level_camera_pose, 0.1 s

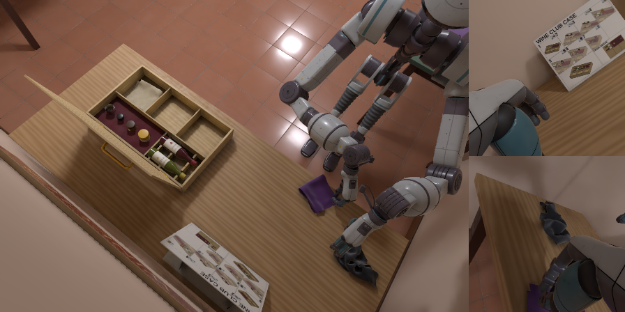R 587 1335 392, -16 99 -1, 4 -1 -100, 0, tips 21 48 153, 30 68 155, 6 68 155. L 509 1172 178, -5 100 -6, 65 8 75, 75, tips 21 -10 153, 30 -105 155, 5 -106 154. Base. Camera 2197, 7 91 40, 100 -8 0
R647834348484599499504499400000t500500500i500500500m500500500 L627793295495600494565508575075t500500500i500500500m500500500 B500500500

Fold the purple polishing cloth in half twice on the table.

R644833349486599498512500401002t500498500i500501500m500501500
